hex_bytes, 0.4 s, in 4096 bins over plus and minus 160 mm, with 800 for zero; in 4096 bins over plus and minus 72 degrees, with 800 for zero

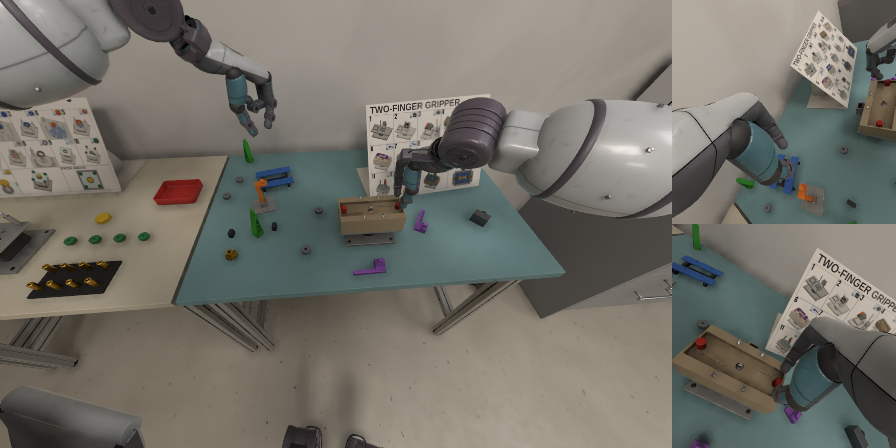R 175 418 439, -5 100 -7, -9 7 99, 13, tips 22 34 153, 23 80 155, 9 55 85. L -180 261 518, 0 100 0, -59 0 -80, 10, tips 21 -37 153, 23 -79 155, 9 -54 93. Base. Head 11 51. Camera 559, 0 77 63, 100 0 0

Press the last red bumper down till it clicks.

7E673F891800800800EA37FD80C8008027F18027FA80083F800800800800800800EA2800800800800800800800800800800800800800800
